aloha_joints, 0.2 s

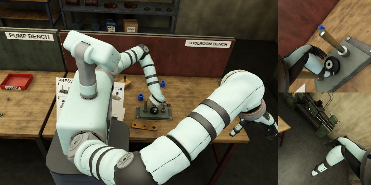R joints 136 70 -99 81 -103 96 -172, 507 -241 616, 0 0 -100, 100 0 0, 81, tips 13 -10 103, 18 89 104, 3 90 105. L joints 63 71 -102 117 -161 103 -50, 324 387 60, -2 -2 -100, 0 -100 2, 50, tips 13 -8 105, 18 -71 105, 3 -71 106. Torso joints 350. Base. Camera 176 -603 1083, 3 74 -67, 100 0 4
[1.095, 1.248, -1.789, 2.041, -2.808, 1.800, -0.867, 0.62, 0.013, -0.008, 0.105, 0.018, -0.071, 0.105, 0.003, -0.071, 0.106, 2.369, 1.225, -1.729, 1.406, -1.796, 1.669, -3.005, 1.00, 0.013, -0.010, 0.103, 0.018, 0.089, 0.104, 0.003, 0.090, 0.105, 0.350, 0.000, 0.000, 0.000]

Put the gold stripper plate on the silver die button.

[1.155, 1.240, -1.842, 2.079, -2.809, 1.825, -0.826, 0.76, 0.013, -0.002, 0.104, 0.018, -0.077, 0.105, 0.003, -0.077, 0.106, 2.368, 1.225, -1.729, 1.405, -1.795, 1.669, -3.005, 1.00, 0.013, -0.010, 0.103, 0.018, 0.089, 0.104, 0.003, 0.090, 0.105, 0.350, 0.000, 0.000, 0.000]
